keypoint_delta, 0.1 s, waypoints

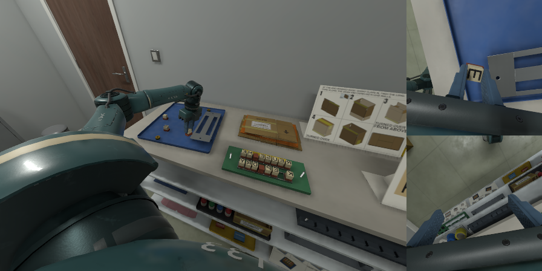R 429 221 -116, 0 100 0, -72 0 70, 110. L -75 407 573, -17 99 0, 65 12 75, 24. Base. Head 44 38. Camera 1369, 0 61 79, 100 0 0

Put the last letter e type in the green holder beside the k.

R500500500 L570498461515500470514504516 B500500500 E499500
